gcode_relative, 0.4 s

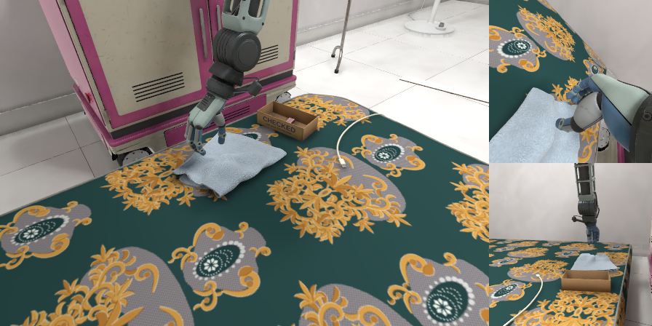R -203 -572 107, 4 -2 -100, -100 -3 -4, 40, tips 12 13 105, 18 65 105, 3 66 105, -11 66 102, -23 67 92. Camera -454 -1074 507, 43 64 -64, 81 -59 -3

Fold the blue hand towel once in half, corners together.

G91 G1 X28.7 Y-27.8 Z9.8 A0.8 B2.9 C25.0 S39.9
